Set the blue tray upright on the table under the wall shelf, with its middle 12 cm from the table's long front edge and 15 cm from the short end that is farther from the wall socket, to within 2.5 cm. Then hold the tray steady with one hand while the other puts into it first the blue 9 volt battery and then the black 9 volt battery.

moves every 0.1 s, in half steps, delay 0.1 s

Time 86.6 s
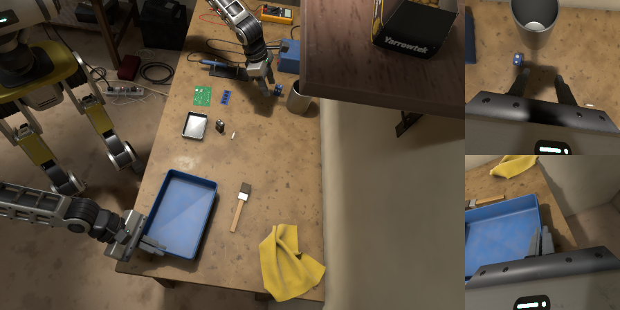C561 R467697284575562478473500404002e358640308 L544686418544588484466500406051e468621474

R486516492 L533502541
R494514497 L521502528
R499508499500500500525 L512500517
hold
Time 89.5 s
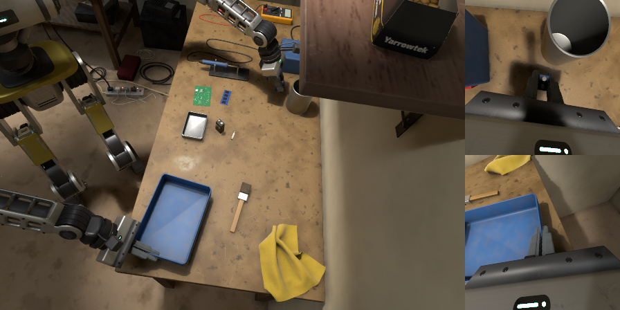C561 R464700282576562479473500404002e355642307 L556695427544588485467500405017e470629468

hold
hold
hold
L499488499
L496474493
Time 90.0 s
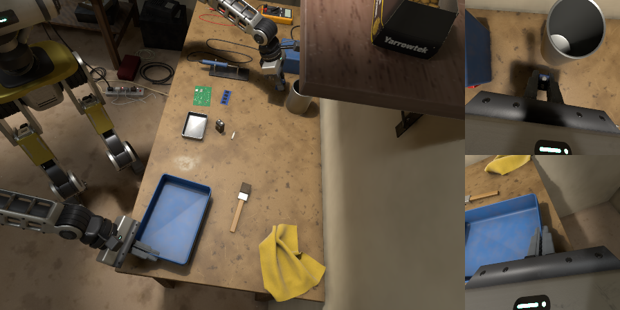C561 R464700282576562479473500404002e355642307 L556694427544588485467500405017e470629469

L484456477500502500500
L469448457500504500500
L452460437500508500500
L442480421500514500500
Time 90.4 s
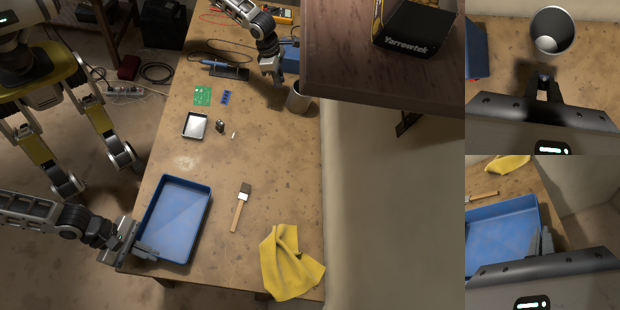C561 R464700282576562479473500404002e355642307 L551684421544588484466500406017e469625471

L437492412500518500500
L436496410499518501500
L436498410499518501500e508510483
L435500412500518500500e510512477
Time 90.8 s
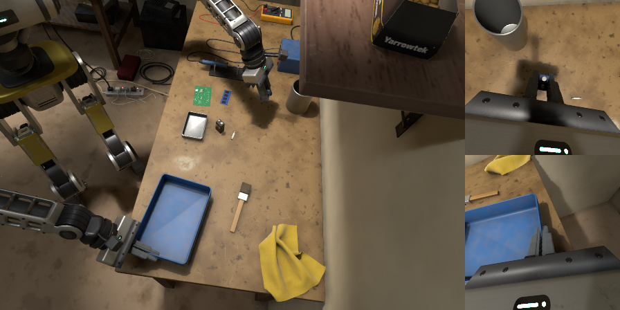C561 R464700282576562479473500404002e355642307 L538683402542588479454500411017e470626470

L435500412500518500500
L435502412500518500500
L436500413500518500500
L436500413500518500500
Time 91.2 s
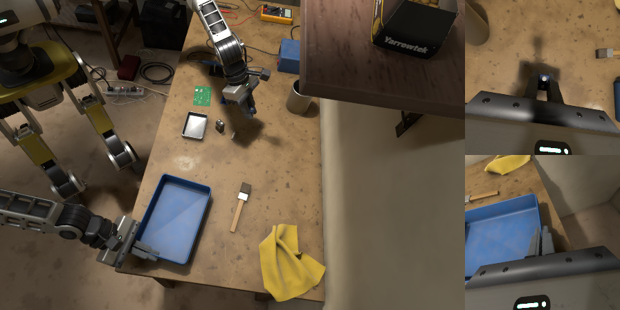C561 R464700282576562479473500404002e355642307 L524683383539588473443500418017e472630464

L436500413499518501500
L436500413499518501500
L436502413500518500500
L436500413500518500500
